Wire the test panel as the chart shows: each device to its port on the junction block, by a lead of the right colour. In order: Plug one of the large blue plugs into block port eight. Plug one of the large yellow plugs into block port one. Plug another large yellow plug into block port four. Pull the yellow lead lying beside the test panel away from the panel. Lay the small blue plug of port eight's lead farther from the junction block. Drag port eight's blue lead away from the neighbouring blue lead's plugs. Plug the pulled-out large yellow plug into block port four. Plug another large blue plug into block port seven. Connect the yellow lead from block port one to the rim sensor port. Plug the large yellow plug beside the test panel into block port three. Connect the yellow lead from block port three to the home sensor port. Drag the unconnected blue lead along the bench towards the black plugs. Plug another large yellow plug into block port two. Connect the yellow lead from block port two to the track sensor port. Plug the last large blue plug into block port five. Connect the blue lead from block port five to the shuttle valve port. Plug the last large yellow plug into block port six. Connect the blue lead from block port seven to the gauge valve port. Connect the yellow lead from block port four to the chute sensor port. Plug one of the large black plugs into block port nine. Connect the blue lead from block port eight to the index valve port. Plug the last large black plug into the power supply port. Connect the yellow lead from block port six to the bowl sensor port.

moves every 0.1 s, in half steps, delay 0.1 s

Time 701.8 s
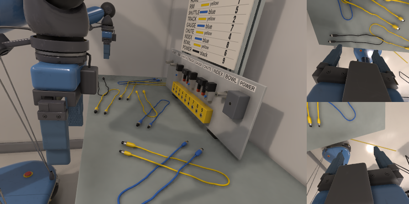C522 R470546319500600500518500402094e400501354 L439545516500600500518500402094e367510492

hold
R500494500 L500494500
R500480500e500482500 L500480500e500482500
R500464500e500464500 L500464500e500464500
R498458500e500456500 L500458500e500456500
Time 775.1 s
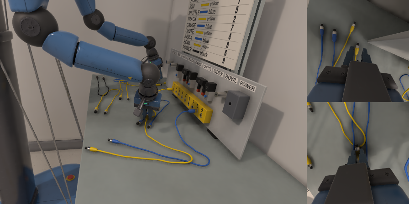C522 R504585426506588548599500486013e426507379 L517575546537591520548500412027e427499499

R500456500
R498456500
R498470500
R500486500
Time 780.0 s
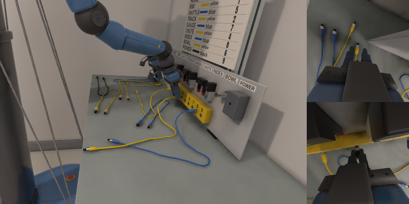C522 R537573462543590511526500403013e454497405 L517574546537591520548500412027e427499499

R511500504500500500500
R515500505
R522500505
R526500506
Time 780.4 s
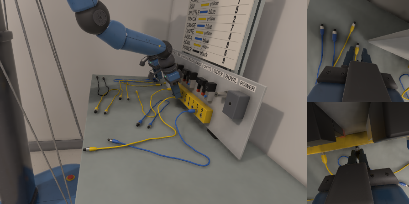C522 R537573462542590511525500403013e455497406 L517574546537591520548500412027e427499499

R519500504
R511498502
R504498501
R500498500
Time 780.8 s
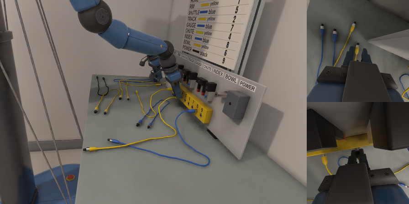C522 R538573462542590511526500403013e456497406 L517574546537591520548500412027e427499499

R500498500
R500498500
hold
hold
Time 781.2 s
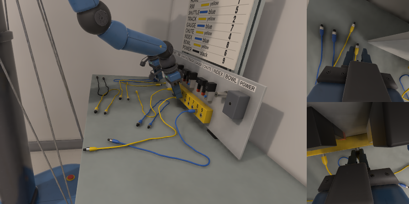C522 R538573462543590511526500403013e455497406 L517575546537591520548500412027e427499499

R504498501500500500500
R507498503
R513498503501500498500
R517500504
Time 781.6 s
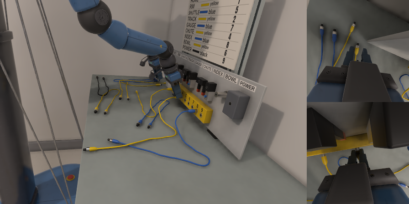C522 R538573462542590511525500403013e456496406 L517574546537591520548500412027e427499499

R520500506501500496500
R522500505503500493500
R522500505501500496500 L504504501500500500500
R522498505501500498500
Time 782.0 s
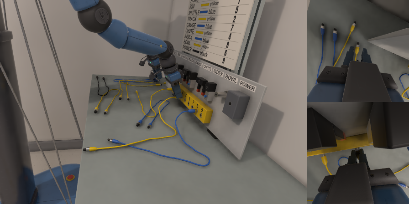C522 R538573462542590511526500403013e456496406 L516574546537591520548500412027e427499499

R524498507500500500500
hold
hold
R522500505
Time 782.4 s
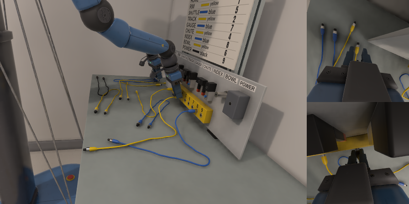C522 R538573462539592510526499403013e458495407 L516574546538590520548500412027e427499499

R513500503504500491500
R504500501
R500498500
R496498499
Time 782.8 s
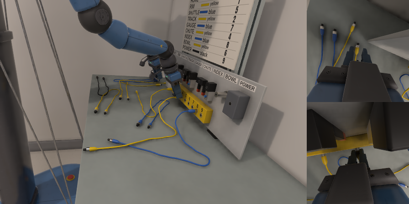C522 R538573462542590511526500403013e456497406 L517575546537591520548500412027e427499499

hold
hold
R498498499500502500513
hold
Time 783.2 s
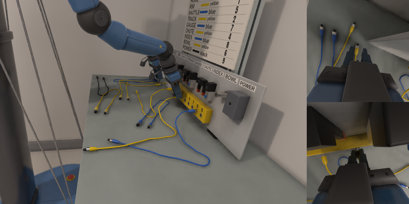C522 R538573462543590511526500403013e455497405 L517575546537591520548500412027e427499499

hold
R496498499
hold
hold
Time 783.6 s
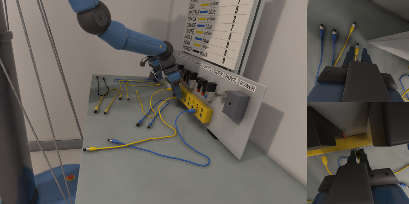C522 R538573462543590511525500403023e455497405 L517575546537591520548500412027e427499499

hold
R498496500 L500500498500498500500
R498490499 L497498495500494500500
R490476494 L488498484499486502500
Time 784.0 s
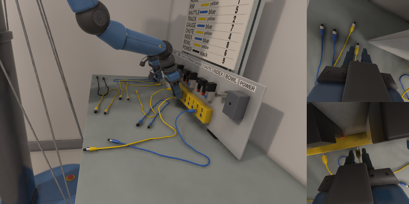C522 R537572462543590511525500403026e454497405 L517575546537591521548500412027e427500499

R483464488500504500500 L477496472497476505497
R480466474500514500500 L471496464497468505500
R481476461500524500500 L468494458495464505500
R483488453502530501500 L468496458495464505500
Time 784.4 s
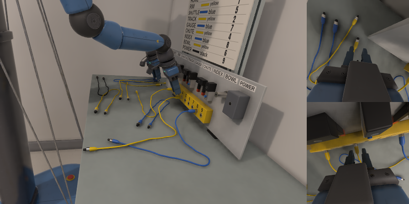C522 R535566459543590509521500402026e450500402 L513574540531592525562500422027e423501495

R482496451502534501500 L470496458495464505500
R481500453500536502500 L470498458493464506500
R480498457500538502500 L468496458493462506500
R478498460500538502500 L467496456493462504500
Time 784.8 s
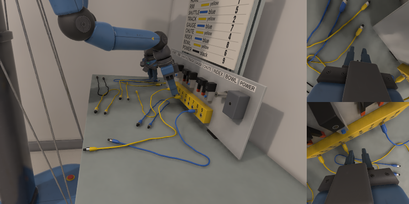C522 R530564447543590498492502400026e444503396 L505573530519594528584500445024e419503490

R477498462500536500500 L469496456493464504500
R475498463500536500500 L467496456493464504500
R475498465500536502500 L469496456493464504500
R475500465500536502500 L472496457492464502500
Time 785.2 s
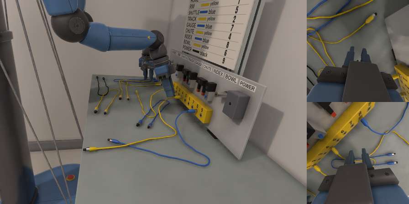C522 R525564439540591487464502407026e441504394 L498572520509596527596500471024e416504487

R476500467500536500500 L472496459492466502500
R476500469500536500500 L473496461494468501500
R476500469500538502500 L474496461494468501500
R475500471500538502500 L474498461494468499500
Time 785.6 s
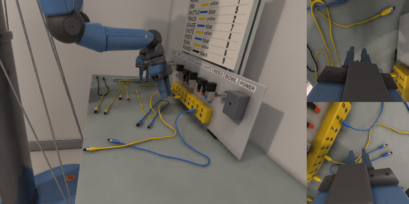C522 R520564432535591477440503420026e439504392 L492571511501597523600500496024e413505485

R475502473500536500500 L475500463494470499500
R474502475500536500500 L478506468494474499500
R474502477500536500500 L484512475494480499500
R473504482498536500500 L488516482496486501500
